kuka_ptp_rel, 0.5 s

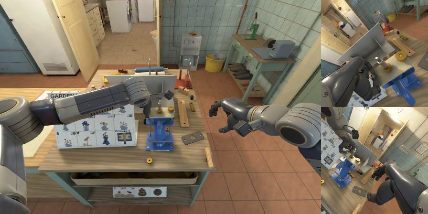R joints 74 64 -69 126 60 -70 28, 458 -197 330, 25 18 -95, 92 26 29, 46, tips 15 16 124, 24 77 126, 6 78 125, -10 40 66, -21 39 59. L joints 23 87 -91 85 53 -73 68, 588 57 241, 0 0 -100, -100 0 0, 8, tips 18 -31 106, 18 -63 108, 6 -44 64, -10 -42 57, -22 -41 52. Torso joints 670. Base. Head 0 43. Camera 117 -1 717, 73 0 -68, 0 -100 0

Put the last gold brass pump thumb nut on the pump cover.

R: PTP_REL {A1 -0.03, A2 0.01, A3 0.00, A4 0.02, A5 -0.03, A6 -0.02, A7 0.05}
L: GRIP(21.0)
L: SET_thumb({thumb_x -0.9, thumb_y 8.2, thumb_z 1.4})
L: SET_index({index_x -1.1, index_y -7.9, index_z 0.2})
L: SET_middle({middle_x 0.0, middle_y 1.3, middle_z 7.5})
L: SET_ring({ring_x 0.2, ring_y 1.3, ring_z 3.6})
L: SET_little({little_x 0.3, little_y 1.2, little_z 3.6})
